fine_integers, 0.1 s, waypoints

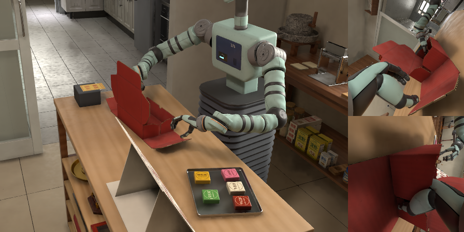R 588 -124 20, 66 -8 -75, -1 99 -12, 0, tips 14 34 104, 18 43 106, 3 44 105. L 559 251 87, 34 -44 -83, -26 80 -53, 36, tips 13 -15 104, 18 -64 105, 3 -64 105. Base. Camera 1390 1385 877, -51 -73 -46, -83 56 5
58777,-12390,2013,-648,24152,-1358,0,1406,3409,10409,1807,4343,10564,348,4367,10455,55927,25067,8677,-5140,27271,-7460,3605,1301,-1531,10403,1797,-6382,10519,348,-6410,10549,0,0,0

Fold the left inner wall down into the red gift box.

58825,-12518,1661,-632,24096,-1344,0,2025,6829,8290,1558,1969,9084,379,3701,10090,55650,26496,5674,-5679,26934,-8102,3596,1224,-1637,10406,1792,-6236,10516,365,-6267,10544,-2,27,0
